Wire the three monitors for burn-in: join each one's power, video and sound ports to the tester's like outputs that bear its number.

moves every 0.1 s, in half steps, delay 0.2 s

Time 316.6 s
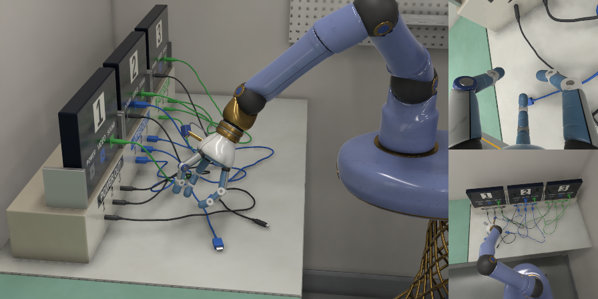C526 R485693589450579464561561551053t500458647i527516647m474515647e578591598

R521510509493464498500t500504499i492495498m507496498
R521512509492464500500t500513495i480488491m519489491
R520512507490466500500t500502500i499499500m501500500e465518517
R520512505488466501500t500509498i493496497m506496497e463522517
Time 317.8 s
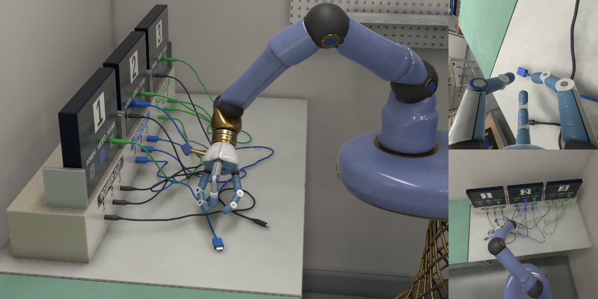C526 R499701591491563423509577563033t500475647i521512647m479512646e554605613

R502512493
hold
R500500500
hold
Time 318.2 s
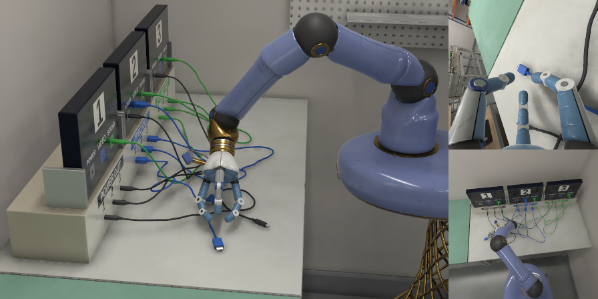C526 R500704589495559420502580559033t500475647i521512647m479512646e552608614

R501500498
R500504484e503508487
R498512466500500498500e503514481
R498518451e504516476
R498520449
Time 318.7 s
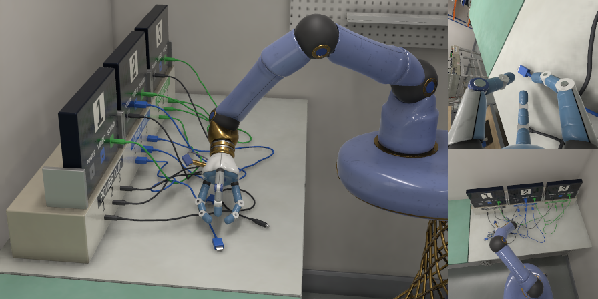C526 R500705587495559420503580559033t500475647i521512647m479512646e552608613

R499524461
R500528475
R500524490
R500518494
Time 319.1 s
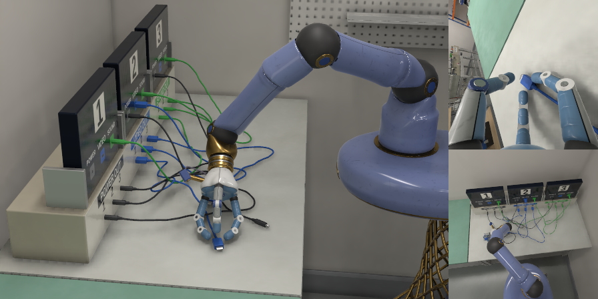C526 R499710577496559420503580559033t500475647i521512647m479512646e552612608

R501512498
Ri501504501
Ri502506502m498506502
Ri502507502m498507502
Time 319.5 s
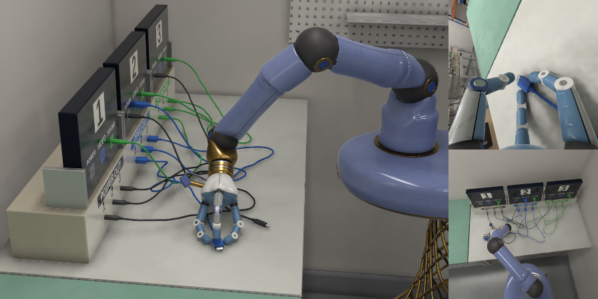C526 R499713577496559420503581559030t500475647i521508645m480508645e552614608

Rt500503500i498505502m501505502
Rt500505500i496502501m503503501
R500506498t500505500m504502501
Rt500505500i495501501m504502501
Rt500505500i495502501m501503501
Rt500502499i497502499m503503500
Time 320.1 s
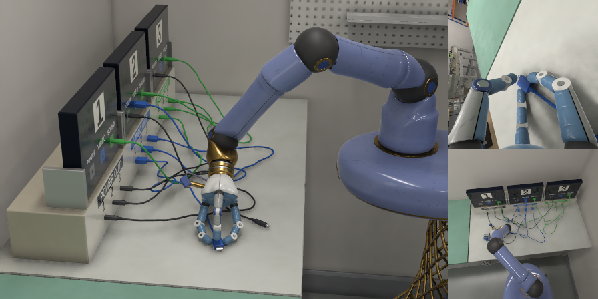C526 R499713576496559420503581559023t500480647i518506646m482506645e552614608

Rt500504497i492500496m508500497
Rt500508495i487497493m514497494
Rt500509495i484495492m516496492
Rt500506497i485496493m515496493
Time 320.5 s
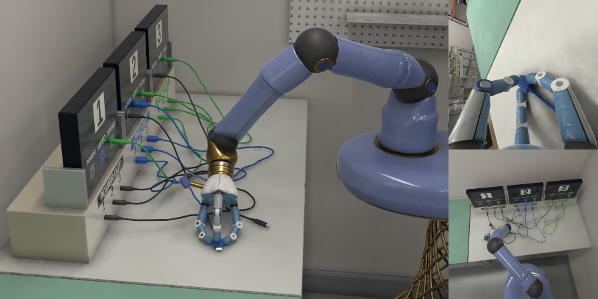C526 R499713576496559420503580559016t500487644i516505645m483505645e552614608

hold
hold
hold
hold
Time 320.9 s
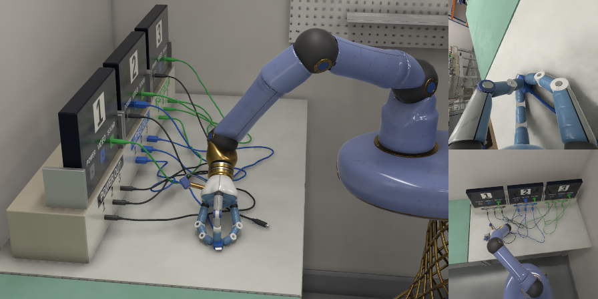C526 R499713576496559420503580559011t500492641i515504644m483503644e551615608

R500498500
R500492500
R500484500
R500476500
R500474500
R500472502
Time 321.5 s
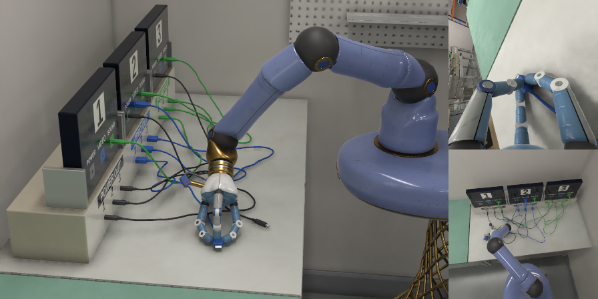C526 R499711576496559420503580559011t500492641i515504644m483503644e552612608

R500474502e510486498
R500484500
hold
R500498500
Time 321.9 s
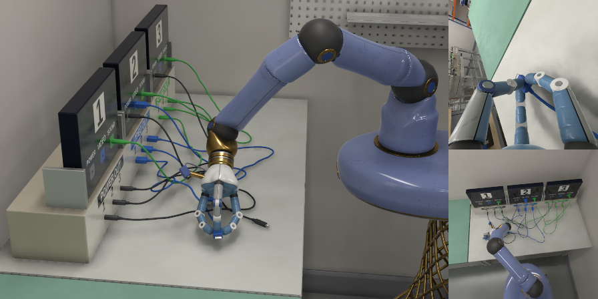C526 R499706577496559420503580559011t500492641i515504644m483503644e554609608

hold
hold
hold
R497496503500506500500
R491490504500512500500
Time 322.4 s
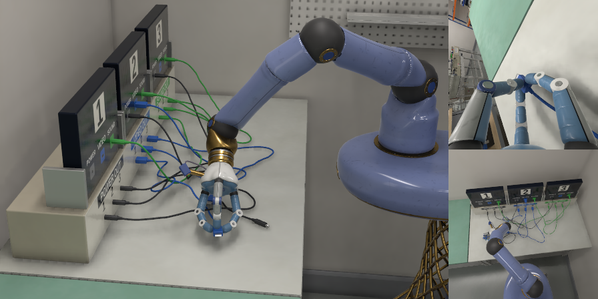C526 R499705576496559420503580559011t500492641i515504644m483503644e554609608

R483484508500520500500
R476480512500528500500
R473476515502534500500
R471474517502536500500
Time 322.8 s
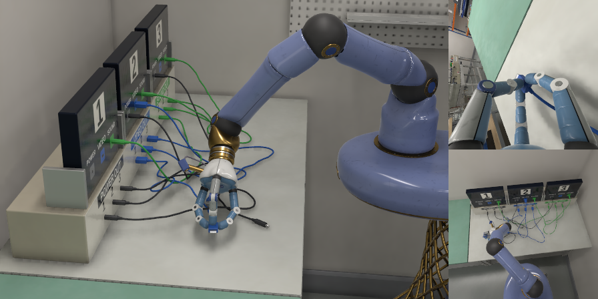C526 R495702578484559421512581558011t500492641i515504644m483503644e556605609

R469470518502536500500e527470493
R467470518502538500500
R467470516502538501500
R469472516502538500500
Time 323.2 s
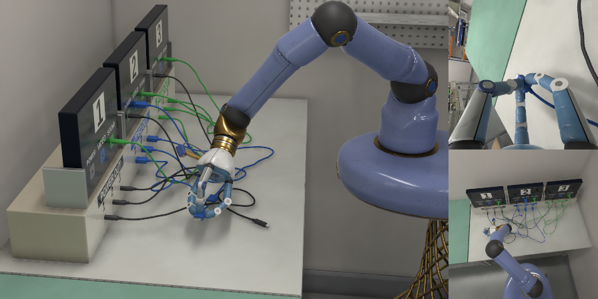C526 R489697582467560427525580555011t500492641i515504644m483503644e560600608

R467474516502538500500
R467474515502538500500
R467474515502538500500
R467474515502538500500e529486485
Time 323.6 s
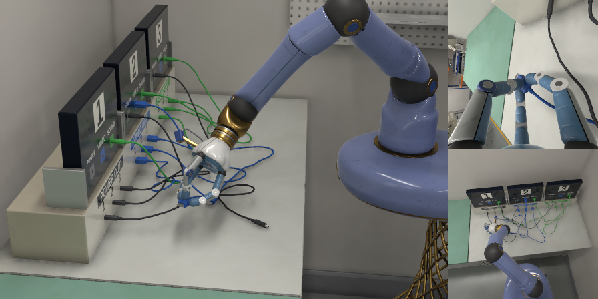C526 R481692586449561440540579546011t500492641i515504644m483503644e566594608

R467474515502538500500
R466472513502538500500
R465472515502538500500
R467472515502538500500
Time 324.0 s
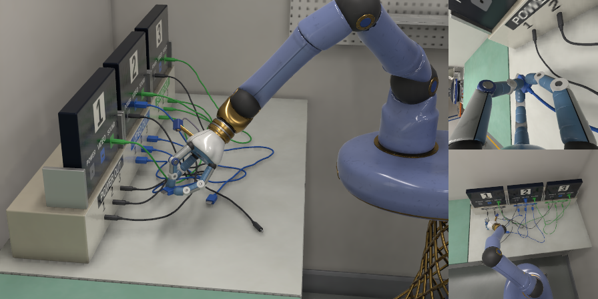C526 R474686589435562456552578534011t500492641i515504644m483503644e571591605

R467472515502538500500
R466472513502538500500
R466472513502538500500
R465474515502538500500
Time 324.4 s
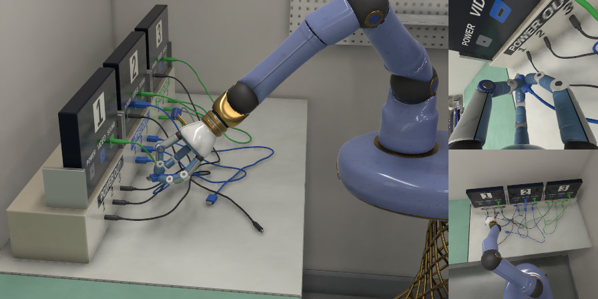C526 R465680593425563479561577517011t500492641i515504644m483503644e575589604

R462476514502538500500
R458478513502540500500
R457482511502538500500
R457486509502536500500e466524504
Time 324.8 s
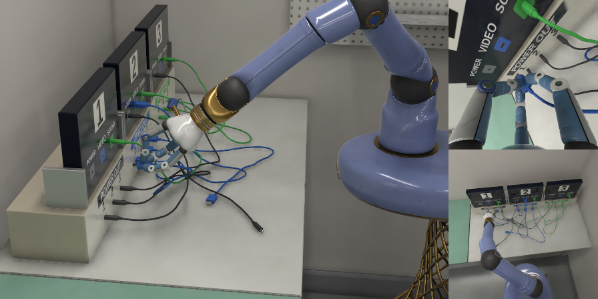C526 R457675597423564501564577500011t500492641i515504644m483503644e574590604

R461490508502532500500e461526510
R463492507500526500500e463528509
R468496504500514500500e469524510
R474498502
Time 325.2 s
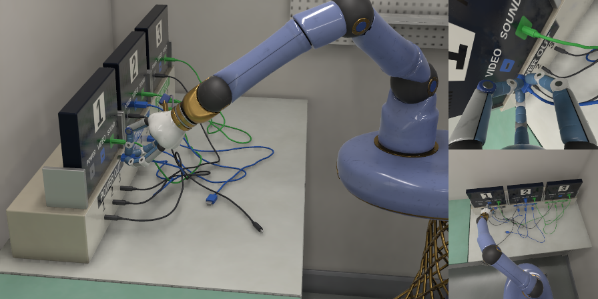C526 R450673599426565518563576487011t500492641i515504644m483503644e568594605

R484498502
hold
hold
hold
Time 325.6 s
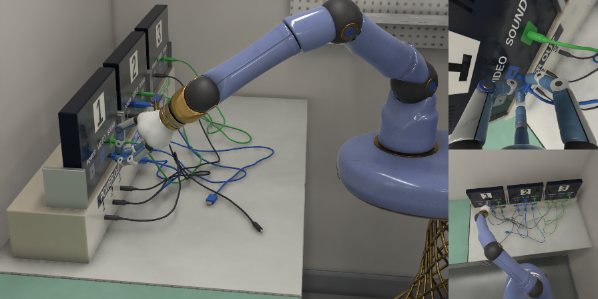C526 R445673600427565521563576484011t500492641i515504644m483503644e563598607

hold
R492500502500494498500
R483500504497490497500
R483500506
R488498503
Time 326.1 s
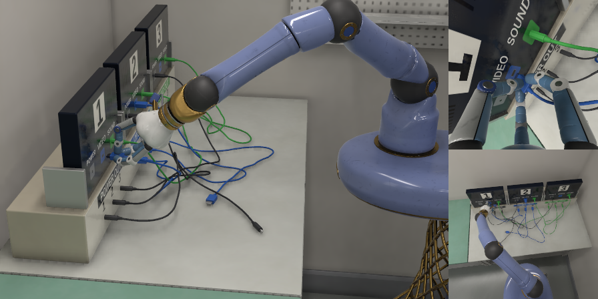C526 R443673600427566517564575486011t500492641i515504644m484503644e561598609

R489498499500498500500
R488498501
hold
R494500501
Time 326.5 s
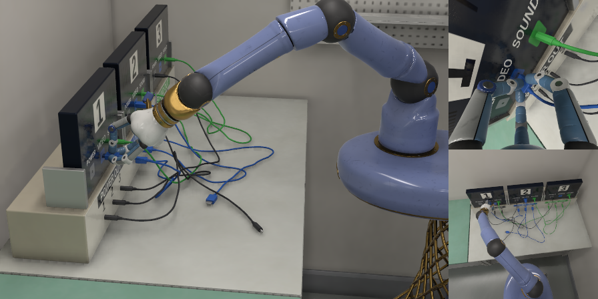C526 R441672600427566516565575487011t500492641i515504644m484503644e559599611

hold
hold
R492500502t500502500i483495492m517496492
R488500501t500506497i478493488m522493488
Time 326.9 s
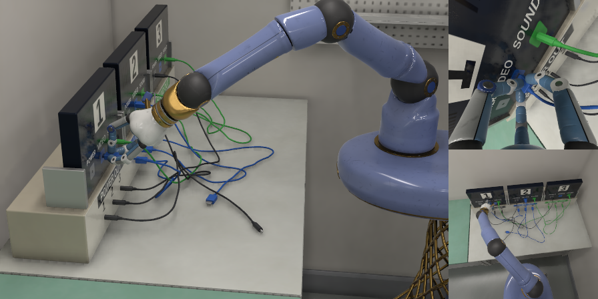C526 R441672600427566516565575487011t500492641i515504644m484503644e559599611

R484502502i478492487m522493487
R484502504i477492487m522493487e486508512
R486502503e488506511
hold
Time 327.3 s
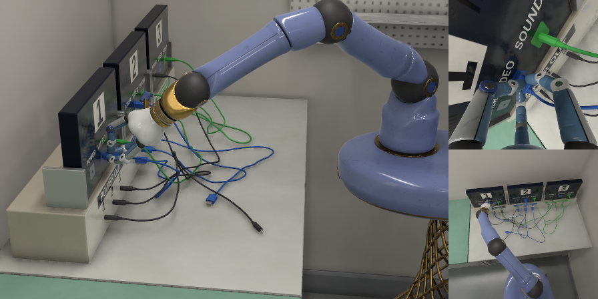C526 R440672600427566516565575487009t500495640i515504644m484503644e557600613

hold
R498502500
R504502501
R504502501
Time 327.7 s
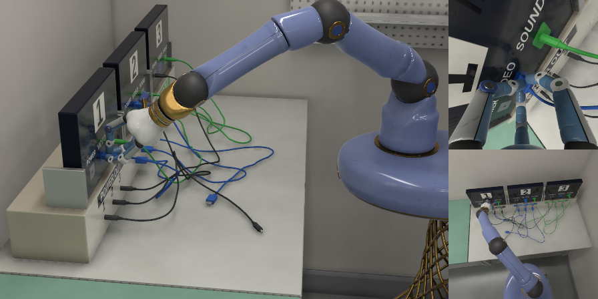C526 R439672601427566516565575487009t500495640i515504644m484503644e557600613

Ri477494487
Rm523495488
hold
Rt500503498i483494491m517494491
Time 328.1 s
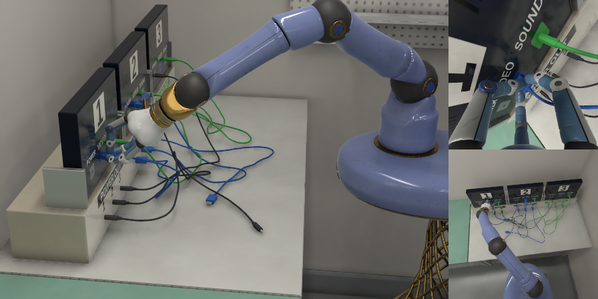C526 R440673601426566516565575487009t500494640i515503644m484503644e558599613

Rt500501499i494498497m506498497
Rt500499500i500501500m500501500
Rt500499500i501501500m499501500
Rt500498500i501501500m499501500
Rt500498500i501502500m499502500
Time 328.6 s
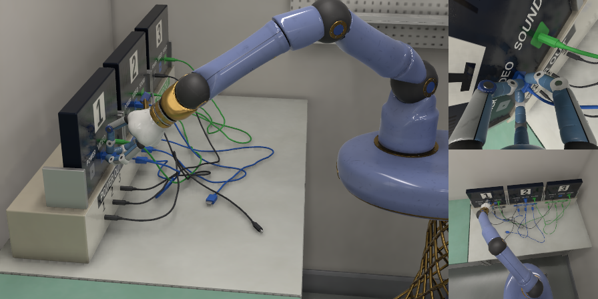C526 R440673601427566516565575487011t500493641i516503644m483502644e558599613

Rt500492502i504505500m496505500
Rt500485504i508509501m491510501
Rt500485505i506508502m493509502
Rt500489504i504506502m497506502
R500498500t500491503
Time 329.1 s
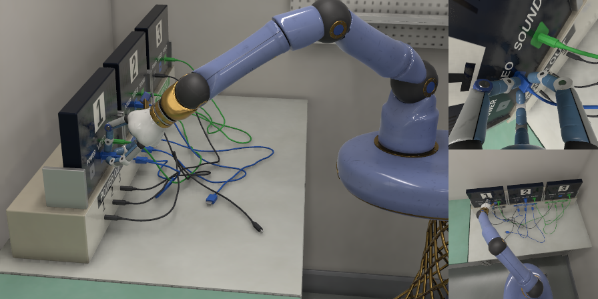C526 R440673601427566516565575487025t500484643i521508645m478508645e558599613

Rt500490502i501502500
Rt500489503m500501500
Rt500488503
Rt500487504
R496496501t500494503i498499500m502499500
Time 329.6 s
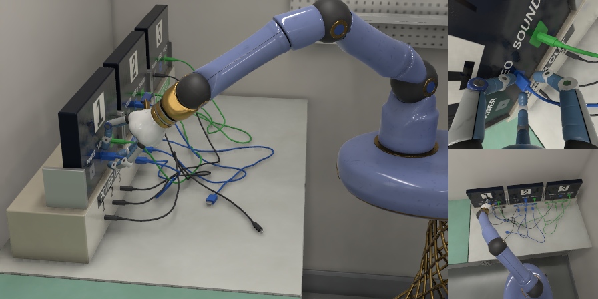C526 R441673600427566516565575487037t500477644i525514646m475514647e558599613

R502488500t500497502i496498499m504498499
R512478499t500507498i485492494m515491494
R529468499t500518492i475486486m526485486
R547462497t500521490i476486485m525486485
R562460493t500491504i510506506m489506506
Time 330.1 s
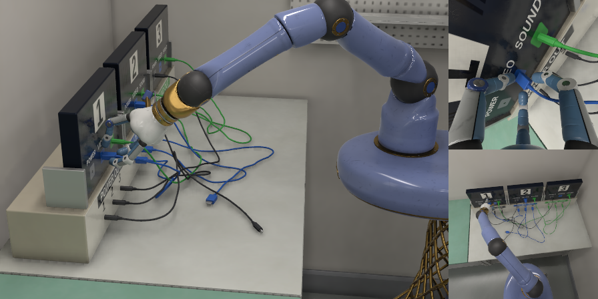C526 R442671600427566516565575487030t500477645i520511645m480511645e559597613

R572462490
R576464489
R574466490
R564468492t500499500
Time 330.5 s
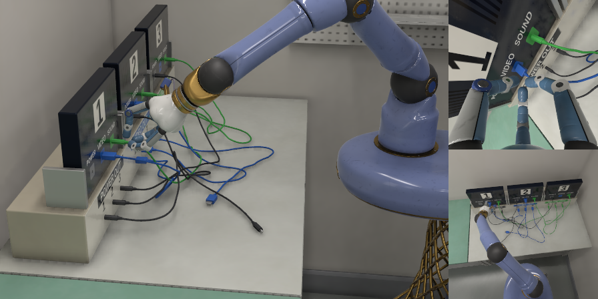C526 R454663599426566515564575487020t500480645i515508644m485508644e570587612

R549474496
R526486498
R510496500
hold
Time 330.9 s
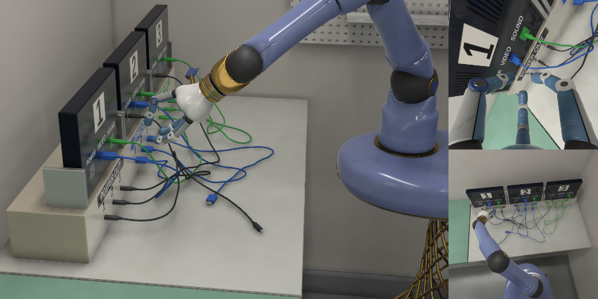C526 R467656597426566516564575487033t500475646i521512647m478512647e581578614

hold
Rt500499500i501500500m500501500
Rt500491503i508504502m493505502
Rt500474506i523513505m477514505
Rt500457503i539523502m461522502
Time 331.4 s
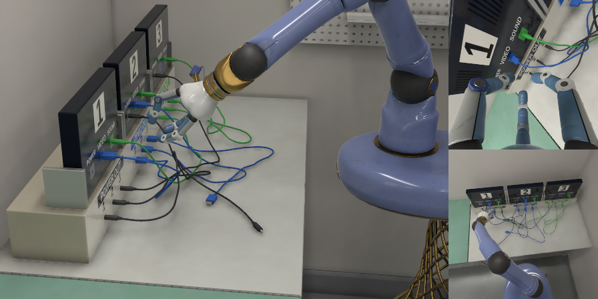C526 R469656597427566516565575487033t500475646i521512647m478512647e582578614

Rt500457498i541524498m459523497
Rt500469495i529517495m472516495
Rt500484496
hold
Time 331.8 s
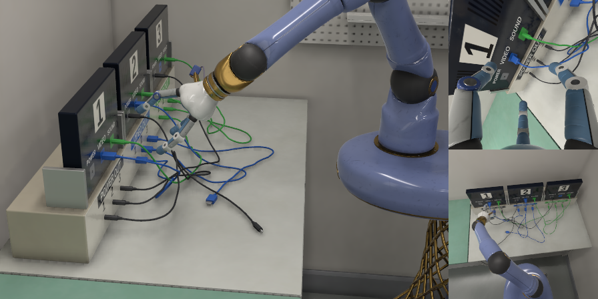C526 R469656597427566516565575487128t500428650i563536650m438536650e582578614

hold
R506504500505494495500t500505500i498499500m501499500
R515510502508488490500t500513500i493496500m507496500
R522516505510482483500i490494500m509495500
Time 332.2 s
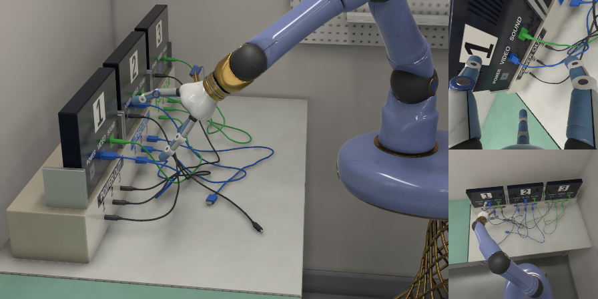C526 R469656597427566516565575487142t500418647i571541647m430540647e582578614

R526520506512476481500t500509499i491495499m509495499
R526522506513472478500t500506499i491495499m508495499
R528522505513470478500t500505499i491495499m509495499
R528522503511468479500t500505500i490494500m510495500
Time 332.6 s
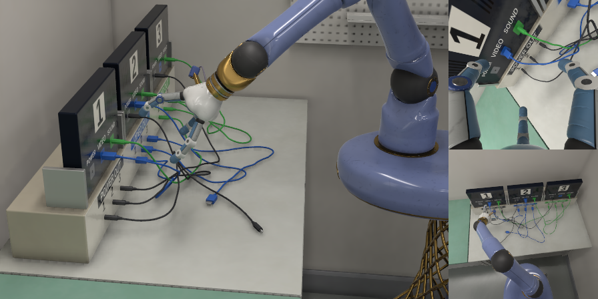C526 R474660598433573511574567504121t500432647i560534647m440534647e581575621

R530520503509468479500t500506500i489494500m511494500
R528524505509468479500t500507500i489493500m511494500
R527524508508468482500t500508500i489494500m510494500
R527524508506466482500t500508500i489494496m510494497e484498545
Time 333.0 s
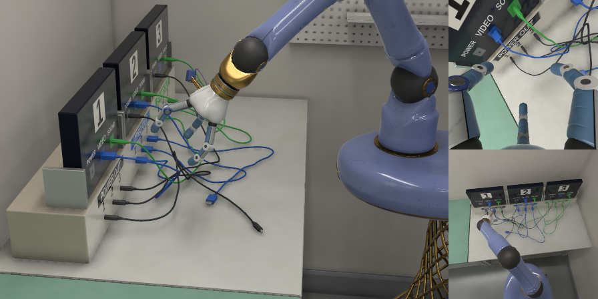C526 R480665598443582504580554527097t500440647i547527646m452528647e579574629

R529524507506466482500t500508500i490494492m510494493e478502553
R527524508506466482500t500508500i489494488m510494489e475504558
R528524505504464483500t500509498i490494490m511494489e473508558
R528526505502464485500t500511493i490494494m510494493e474512560
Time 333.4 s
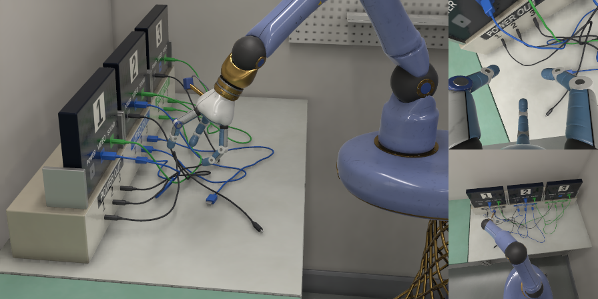C526 R486670599453588497577543547073t500448646i535520643m464521643e577573636

R528526505502464485500t500512490i491495498m509495497e472516563
R526524506501464485500t500512489i495497499e471520565
R527524508499464486500t500511493i495497500m505497500e472522563
R529526507497462488500t500508496m504497500e471528565
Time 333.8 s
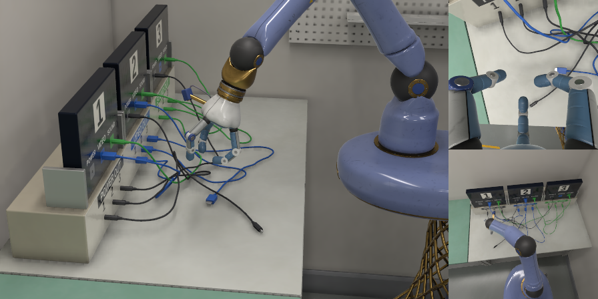C526 R493676600466593488564532569042t500464638i522513633m478513633e570577651

R528526505497462488500t500506499e472530563
R526524506497464488500t500505500e474532554
R528524505495462489500t500504500e477532549
R530524503494462491500t500503499i498499499m502499499e479532548
